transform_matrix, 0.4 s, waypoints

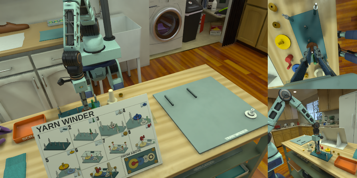R 454 -157 59, 0 0 -100, -100 -8 0, 13. Base. Camera 1272 -154 740, -75 25 -61, 36 93 -6
matrix: 0.083 -0.997 -0.002 0.454 -0.997 -0.083 0.001 -0.157 -0.001 0.002 -1.000 0.059; gripper: 0.013
base: 0.000 0.000 0.000

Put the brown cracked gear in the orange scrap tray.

matrix: 0.083 -0.997 -0.002 0.453 -0.997 -0.083 0.000 -0.161 -0.001 0.002 -1.000 0.132; gripper: 0.008
